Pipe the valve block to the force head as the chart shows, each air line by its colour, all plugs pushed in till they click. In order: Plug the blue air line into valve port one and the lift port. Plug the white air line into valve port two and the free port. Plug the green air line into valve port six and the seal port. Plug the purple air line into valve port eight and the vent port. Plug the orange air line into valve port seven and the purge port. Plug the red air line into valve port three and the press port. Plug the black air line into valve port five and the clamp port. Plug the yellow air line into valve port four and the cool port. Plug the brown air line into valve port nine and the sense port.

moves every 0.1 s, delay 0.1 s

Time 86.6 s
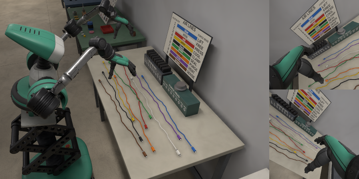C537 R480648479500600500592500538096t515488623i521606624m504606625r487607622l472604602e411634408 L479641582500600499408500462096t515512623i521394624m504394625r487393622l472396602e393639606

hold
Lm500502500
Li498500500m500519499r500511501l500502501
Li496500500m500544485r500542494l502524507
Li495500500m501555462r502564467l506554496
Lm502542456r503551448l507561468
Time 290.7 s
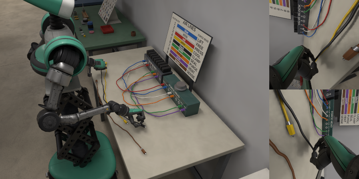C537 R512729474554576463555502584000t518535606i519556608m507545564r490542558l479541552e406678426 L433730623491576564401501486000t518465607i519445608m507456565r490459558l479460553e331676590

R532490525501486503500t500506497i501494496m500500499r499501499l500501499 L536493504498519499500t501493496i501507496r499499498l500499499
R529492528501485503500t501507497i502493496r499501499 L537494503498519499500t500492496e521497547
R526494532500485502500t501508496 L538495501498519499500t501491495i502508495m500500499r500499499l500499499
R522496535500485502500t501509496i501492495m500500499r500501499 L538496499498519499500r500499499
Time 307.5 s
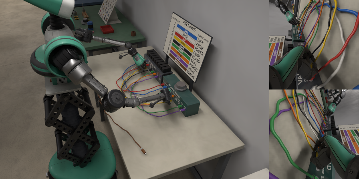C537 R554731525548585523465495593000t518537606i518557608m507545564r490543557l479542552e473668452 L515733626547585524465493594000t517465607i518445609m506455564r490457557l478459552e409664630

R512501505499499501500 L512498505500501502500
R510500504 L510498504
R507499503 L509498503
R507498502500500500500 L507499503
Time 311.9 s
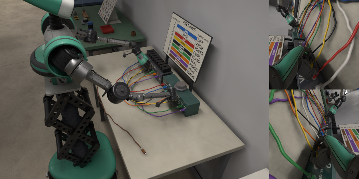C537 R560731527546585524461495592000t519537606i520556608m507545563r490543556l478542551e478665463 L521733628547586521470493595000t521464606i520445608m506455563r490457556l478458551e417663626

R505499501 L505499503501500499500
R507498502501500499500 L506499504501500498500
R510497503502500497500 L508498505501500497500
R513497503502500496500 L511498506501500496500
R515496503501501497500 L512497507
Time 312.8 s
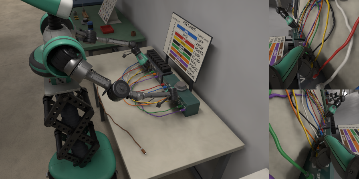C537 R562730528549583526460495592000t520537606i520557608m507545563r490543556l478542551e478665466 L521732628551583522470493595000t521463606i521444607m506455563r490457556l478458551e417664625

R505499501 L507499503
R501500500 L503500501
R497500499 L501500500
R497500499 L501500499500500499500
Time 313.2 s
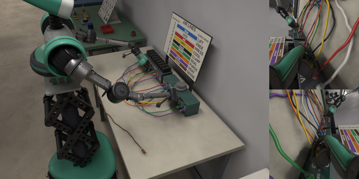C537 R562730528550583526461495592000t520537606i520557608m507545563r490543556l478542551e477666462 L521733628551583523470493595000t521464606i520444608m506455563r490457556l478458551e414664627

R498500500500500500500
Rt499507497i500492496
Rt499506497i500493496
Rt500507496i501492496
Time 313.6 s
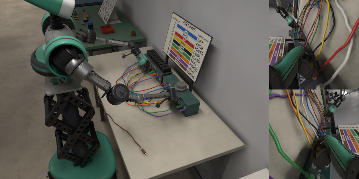C537 R561730527550583526461495592000t518537607i519556609m507545563r490543556l478542551e477667461 L521733628552583523470493595000t521464606i520445608m506455563r490457556l478458551e414665627

Ri502493496
Ri502492496
Rt500509495i501491495
L500500500
L497500498
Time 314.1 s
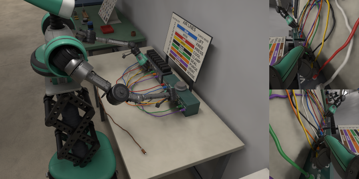C537 R561730527550583526461495592000t518537607i518556609m507545563r490543556l478542551e477667461 L521733628552583523470493595000t520464606i520445608m506455563r490457556l478458551e414665627

L494500496
Rt501508496i502492495 L490501495
Rt500505498i501495497 L488501495
L491500497
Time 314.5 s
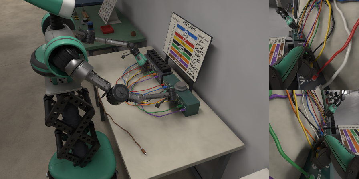C537 R561730527550583526461495592000t518537607i519556609m507545563r490543556l478542551e476667461 L518733626552582523470493595000t519464607i520445608m506455563r490457556l478458551e409665629

Rm500500501r500499501l500500501 Lt499492496i500508495
Lt499493497i500507496
Lt499496498i500505498
hold
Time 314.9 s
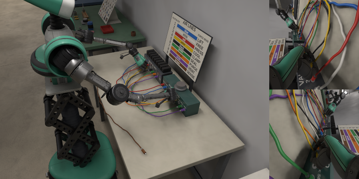C537 R561730527550583526461495592000t517536607i518556609m507545564r490542557l478542552e476667461 L517733626552583523470493595000t518464607i519445609m506455563r490457556l478458551e409665629

Lm500500501r500500501l500501501
hold
hold
L501500501499498502500
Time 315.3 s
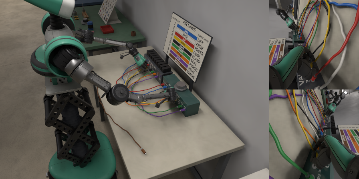C537 R561730527550583526461495592000t517536607i518556609m507545564r490542557l478542552e476667461 L517733626552583523470493595000t518464607i519445609m506455564r490457557l478459552e409665629

L503500503498496504500
L505500503498495504500
L506499503499496503500
L507499503
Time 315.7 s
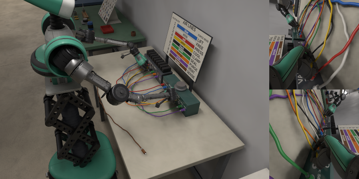C537 R561730527550583526461495592000t517536607i518556609m507545564r490542557l478542552e476667461 L518733627546586523465493593000t518464607i519445609m506455564r490457557l478459552e412664628

L507499504
L508499503500499500500
L508499504i501506497m500500501r499501500
L505499503
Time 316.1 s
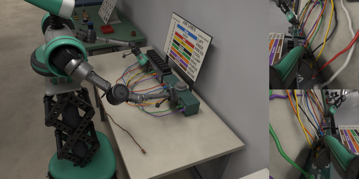C537 R561730527550583526461495592000t517536607i518556609m507545564r490542557l478542552e477667461 L520733628545586524464493593000t519464607i519445609m506455564r490457557l478459552e415664626

Rt501506497i501494497 Lt499494497i501506496m500500499
Rt501507496i501493496r500500499 Lt499493497i501507496r500499499l501499499
Rr500501499l500500499 Lt499492496i501508495
Rt501505497i501495497m500500499 Li501509495
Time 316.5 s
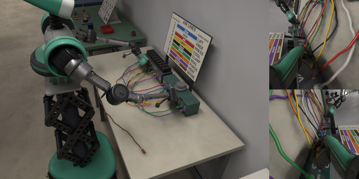C537 R561730527550583526461495592000t517536607i518556609m507545564r490543557l478542552e476667461 L520733628545586524464493593000t520464606i520445608m506455563r490457557l478458551e415664626

Rm499500500l501500500 Lt499491496
Rt501506497i501494497
Rt501507496i501493496
Rt501505497i501495497m501500500 Lr500500499
L501499501e500497503
L497500499
Rm500500501r500499500 L493501497
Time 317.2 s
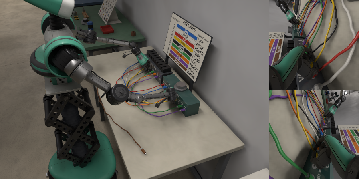C537 R561730527550583526461495592000t517536607i518556609m507545563r490543557l479542551e476667461 L520733628545586524463493593000t520464606i520445609m506455563r490457556l478458551e414663627

Rr500499501 L489501495t499492496
L491500496t499493497i500508496
Lt500494497i500507496m500499499
Lt500495498i500506497
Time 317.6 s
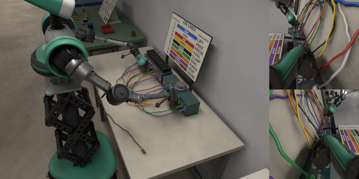C537 R561730527550583526461495592000t517536607i518556608m507545564r490542557l479542552e477667461 L517733627546586524463493593000t518464607i519445609m506455563r490457556l478458551e411664629

Li501505497m500500501
Lr500500501l500500501
Lt500495498
Lr500501501l500501501
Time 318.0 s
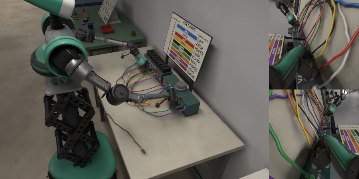C537 R561730527550583526461495592000t517536607i518556608m507545564r490542557l479542552e476667461 L517733627545586524463493593000t518464607i519445609m506455564r490457557l478458552e411664629

hold
L500500499500501500500
L500500499500502500500
L501501499500503500500
L502501499500504500500
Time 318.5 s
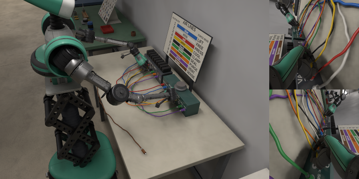C537 R561730527550583526461495592000t517536607i518556608m507545564r490542557l479542552e476667461 L517733627546586523465493593000t518464607i519445609m506455564r490458557l478459552e412664629

L504501500501503500500
L506500502
L508500503500501500500
L509499504t500495497i501506497
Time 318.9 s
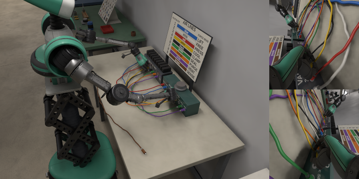C537 R561730527550583526461495592000t517536607i518556608m507545564r490542557l479542552e476667461 L519734627547586522468493595000t518464607i519445609m506455564r490458557l478459552e414664627

L508499504t500494497i501507496r500499499
Rl500500501 L506499503t500493496m500500499l500499499
L504499503t500492496i502508495
Rt500506497i501494497r499500499 Lt500491496i502509495
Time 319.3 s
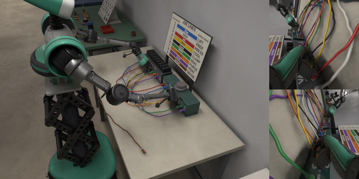C537 R561730527550583526461495592000t517536607i518556609m507545564r490542558l479542552e477667461 L521734627547586521469493595000t519464607i519445609m506455563r490457556l478459551e417663625

Rt501507496i502493496m500500499r499501499l500500499 Lt500491495
Rt501506497i501494497 Lt499491495
Rt501505498i501495498
Rt501506497i501494497
Rt501505497i501495497
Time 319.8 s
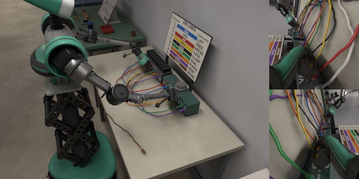C537 R561730527550583526461495592000t517536607i519556609m507545563r489543557l478542551e477667461 L521733628547586521469493595000t520464606i519445609m506455563r490457556l478458551e417663625

Rm500500501l501500501
Rt500506497 L504500503501500499500
Ri501494496m499500500l501500500 L506499504501500498500
Rt501508496i501493496m500500499l500500499 L508498505501500497500
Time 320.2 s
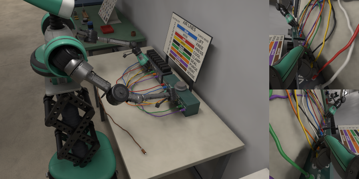C537 R561730527550583526461495592000t517536607i519556609m507545564r489543557l478542552e477667461 L521733628547586522469493595000t520464606i520445609m506455563r490457556l478458551e417663625

Ri501492495r500500499 L510497507501500496500
Rt502509495 L511496508501500496500
Rt502510495i502491495 L511496508
L511497507
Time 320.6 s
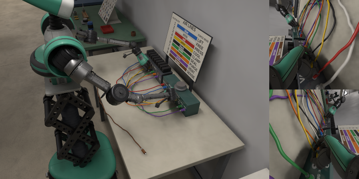C537 R561730527550583526461495592000t517536607i518556609m507545563r490543556l478542551e477667461 L523733629551583522470493595000t520464606i520444608m506455563r490457556l478458551e418664625

L508498505
L505498503
L502499501
Rt501508495i501492495 L498500499
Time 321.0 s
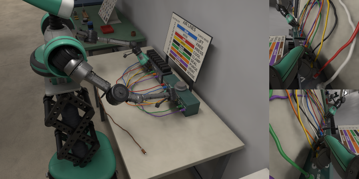C537 R561730527550583526461495592000t517537607i519556609m507545563r490543556l478541551e476667461 L523733629551583522470493595000t520464606i520445608m506455563r490457556l478458551e417664625

Rt501506497i501494497m500500499 L496501497
Rt501505497m499500500 L496501497
Rt501506497i501494497 Lt500491496
Rt501507496i501493496 Lt500490495
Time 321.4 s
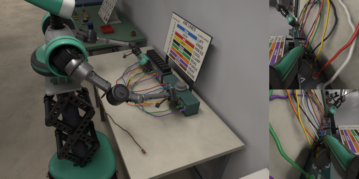C537 R561730527550583526461495592000t518536607i519556609m506545563r490543556l478541551e476667461 L522733628551583523469493595000t518464607i519445609m506455563r490457556l478458551e415664626

Rt501508496i501492496m501500500 Li501510494
Rt501509495i501491495
Rt500506497i500494497
Ri500495497
Ri501494497
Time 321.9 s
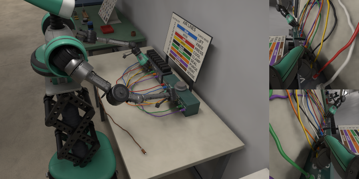C537 R561730527550583526461495592000t517536607i519556609m507545563r490543556l478541551e476667461 L522733628551583523469493595000t517465607i519445609m506455563r490457556l478458551e415664626

Rt501507497
Rt501503498i501497498m500499503r500499502l500499501 L499499499t501494496i501505496m500500502r500501502l501500501
Rt500497499i499504499m499499506r500500504l501498505 L499498499t501501499i500496498m500500504r500502505l501501503
Rt500493500i499509499m499498508r500498509 L499497499t501506501i499491499m500502508r500501506l501502507
R499497499t500492501i499509500m500499508 L499496499t501507501i499490499m500501509r500501504l500502504
R497493499i499508500m500499504l500500502 L497493498i499490500
R495490498499501500500t500498500m500500502l500500502 L493488497499499499500t500502499i499493501m500500502r500500502l500500502
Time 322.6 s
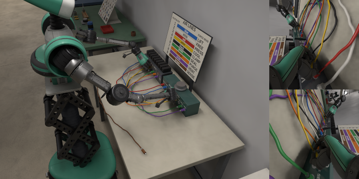C537 R561729527550583526461495592009t517530607i518564608m506543572r490541565l479539556e476667460 L522731628551583523469493595008t518470608i518437607m506457572r490459562l478460557e414664627

R486487493498505498500i500501500m500501502r500500501e489499464 L481486495498494496500i500498501m500500501r500500502e467497522
R474485487497509495500i500499500l500500502e481496447 L468486490497490493500i500501500m500500501
R467487477498513495500m500501501e475492441 L458491485498486493500i500502500r500500502l501500501
R469492468499515496500 L455495483499483495500i500502500
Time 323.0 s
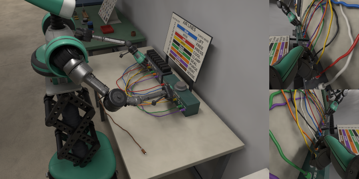C537 R554724523555581518469499595011t517529607i518566608m506543574r490541566l478539558e470665441 L513726625554580526459497591011t518471607i518433608m506457574r490459564l478460558e396662637

R474499463500516497500l501500501 L458501482499483497500r500501501
R480502463500516498500 L463502483499484497500r500501501l500501501e459509499
R482504461500516498500 L465504484500484498500e458522488
R481504458500517498500 L462504485501482498500
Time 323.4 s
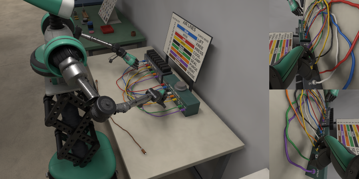C537 R544724507561579505492500600011t517529607i518566607m506544574r490541566l479539559e460658423 L496726618550578539439500579010t518471607i518435608m506457574r490460566l479461559e378664638

R479503456500518498500 L459503485502480498500
R478503456500519498500 L458503486502479499500
R478504456499519498500e461500480 L458504486503479499500
R479504455499519498500e457506485 L459504486503480499500
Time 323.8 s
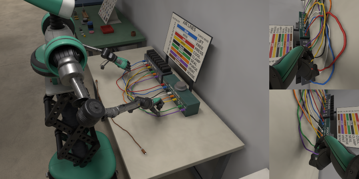C537 R535725488562577489517499598011t517529607i518566607m506544574r490541566l479539559e446654413 L478727612539576552420501560010t518471607i518435608m506457574r490460566l479461560e361674626

R480505454499520498500 L459505486503480499500
R480505453498520498500 L459505487503479500500
R479505453498520498500 L457505486503479500500
R479504452498520498500 L457505485502479500500e470506455
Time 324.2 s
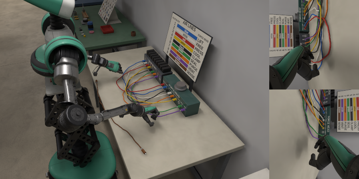C537 R526727469559576473542499591011t517529607i518566607m506544574r490541566l479539559e427658409 L460729606524573564406501535010t518471607i518435608m506457574r490460566l479461560e345680608

R479505452498520499500 L458505485501479501500
R479505452499520501500 L459505486498480502500
R479505454501519503500 L461506486495481502500
R480505457504518505500 L463506487492482502500
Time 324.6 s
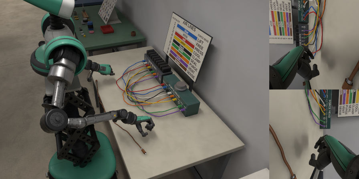C537 R518728452552575459562499578011t517529607i518566607m506544574r490541566l479539559e412661410 L444730601508574567401501511010t518471607i518435608m506457574r490460566l479461560e337679596

R482505462506517507500 L467505488490484501500
R485504467507514507500 L471504490488486500500
R488503474507511506500 L477503491489489500500
R492502481505508505500 L483502494492492500500
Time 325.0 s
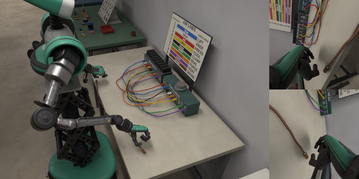C537 R510730434534584457580499561011t517529607i518566607m506544574r490541566l479539559e403656409 L429732594493584554401500486010t518471607i518435608m506457574r490460566l479461560e327673585

R495501489503505503500 L490501496496495500500
L496501499
hold
L500500500500500500500
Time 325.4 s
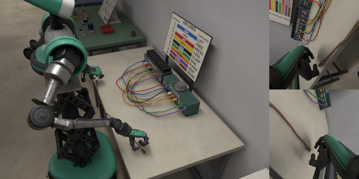C537 R508731430528586458583500556011t517529607i518566607m506544574r490541566l479539559e402655409 L425733593490586549402500480010t518471607i518435608m506457574r490460566l479461560e325671584

L500500500
hold
hold
Le502500510
Le504501519
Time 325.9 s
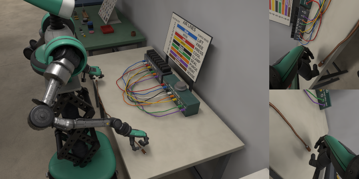C537 R508731431528586458583500556011t517529607i518566607m506544574r490541566l479539559e402655409 L425733593490586549402500480010t518471607i518435608m506457574r490460566l479461560e325671585

L500500500e506501523
R500501501 L499501500i500501500e506502519
R501504502497500498500t500503499i500497499m500500499r500500499 L499503498503500501500t500497499i500503499m500500499r500500499l500499499e506504507
R502508505494501496500t500500499i500500501m499500500r500499500 L499507497507500502500t500500499i500501500m499500500r499500500l500499500
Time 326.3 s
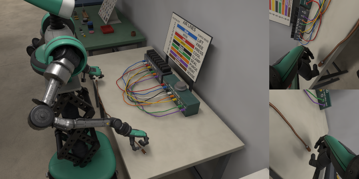C537 R508732431529585457583500556010t517529606i518565607m506544574r490541566l479539559e402656410 L425734593489586551402500480010t518471606i518436608m506457574r490460566l479461560e328672592

R503511508491501494500t500503499i500497499m500500499r500500499 L499510495511500502500t500499500r499500500
R503513510490501494500t500499500i500500501m500500501 L499513495512499502500m500500501r500500501
R502514509491501495500t500501500i500498499r501500500 L499514496510499502500t500500501
R501514506494500496500t500499501i500500501m500500501r500500501 L500514497507500502500
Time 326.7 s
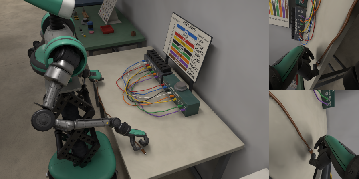C537 R509737434534577446584500554009t517530606i518564608m506543574r490540565l479539559e398669420 L424738591487576563402500479008t518470606i518436608m506457574r490460566l478460560e331677586

R501514503 L500514498
R500512501 L500512499501500500500
R500507500
L499503500
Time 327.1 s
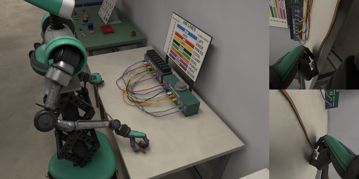C537 R510740435537574444584499554009t517530606i518563608m506543574r490540566l479539560e397673423 L424742591486574566402500479008t517470606i518436608m506457574r490460567l478460560e332678585

Ri500501500
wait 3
R499502500t500504500i500497501 L500501500t501497500i500504500
R499500500t500505500i500496501 Lt501496500i501505500
Lt501496500
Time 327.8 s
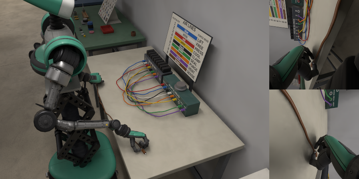C537 R510740435537575444584499555007t517532606i518563608m506543574r490540566l479539560e397673423 L424742591486574565402500479007t517469606i518437608m506457574r490460567l478460560e332678585

Ri501495500 L499501500i500505500
Ri501495500 Lt500498500i500505500
Rt500498500i500499500
Rt501500498i500498498m500500499r500500499l500500499 L499501500t500498500i500505500
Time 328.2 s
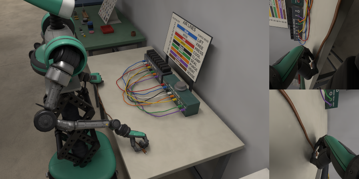C537 R510740435537575444584500554002t517535606i518559608m506543574r490540566l479539560e397673423 L424742591486574565402500479000t517465606i518442607m506457574r490460567l478460560e332678585

Rt501505497i501494497m500500497r500500497l500500497 Lt500498500
Rt501508496i501492496 Lt500501500i500501500r500500499
R500500500t501506498i501494498m500500497r500500497 Lt501496498i501505498m500500498r500500498l501500498
Rt500502500i500497500m500500497r500500497l501501498 Lt501493496i501508496m500500497r500500497
